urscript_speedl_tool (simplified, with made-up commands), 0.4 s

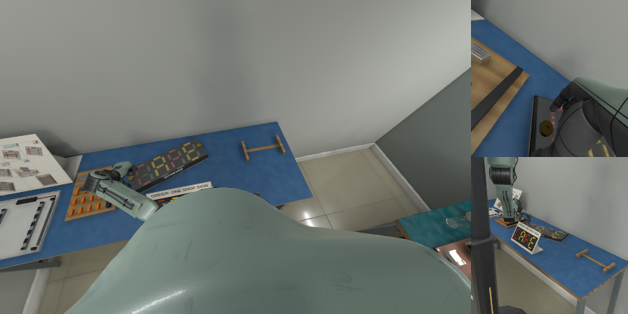R -587 812 352, -1 100 0, -17 0 99, 53, tips 19 7 149, 19 106 150, 8 52 89, -13 49 79. Base. Camera 863, 0 86 51, 100 0 0

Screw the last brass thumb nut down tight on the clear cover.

speedl(in_tool([0.000, 0.000, 0.000, 0.00, 0.00, 0.00]), a=5)
rq_move(84)
set_thumb([0.000, -0.034, -0.001])
set_index([0.000, 0.033, -0.003])
set_middle([0.000, 0.000, 0.000])
set_ring([0.000, 0.000, 0.000])
set_base([0.000, 0.000, 0.000])
